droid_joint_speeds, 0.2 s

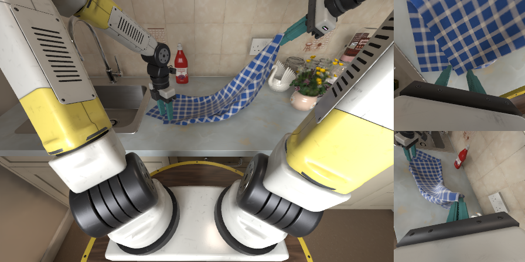R joints 26 -3 -5 104 39 61 -136, 549 -290 1239, 58 41 -70, 81 -17 56, 2. L joints 29 25 41 121 -35 47 -8, 501 137 950, 0 0 -100, -68 -73 0, 44. Head 0 45. Camera -55 0 1404, 70 0 -71, 0 -100 0

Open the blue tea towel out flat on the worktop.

[0.00, 0.00, 0.00, 0.00, 0.00, 0.00, 0.00, 1.00, -0.12, 0.15, -0.15, 0.07, -0.20, -0.18, 0.18, 0.60, 0.00, 0.00]
